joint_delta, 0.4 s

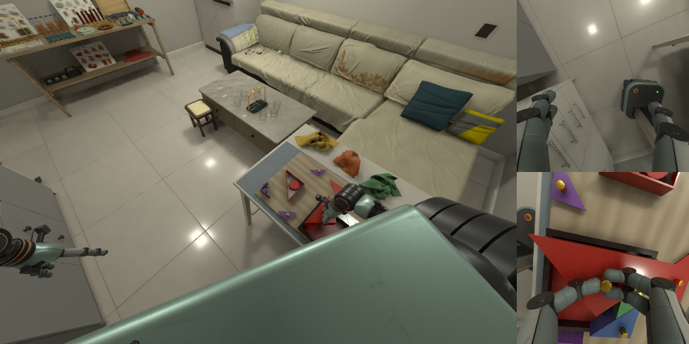R joints -36 45 114 33 -68 69, 276 -402 885, 11 -4 -99, 64 -76 10, 2, tips 0 -10 128, 12 9 131, -12 8 130. L joints -15 71 105 68 -81 104, 381 491 1029, 0 0 -100, 0 -100 0, 126, tips 0 75 145, 12 -74 147, -12 -74 147. Torso joints 885. Base. Head -20 56. Camera 119 -25 1635, 53 -19 -83, -34 -94 0

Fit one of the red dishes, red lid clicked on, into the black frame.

R488511497508529500498t500508495i500493496m500494496 L498502500501502500500 B500500500
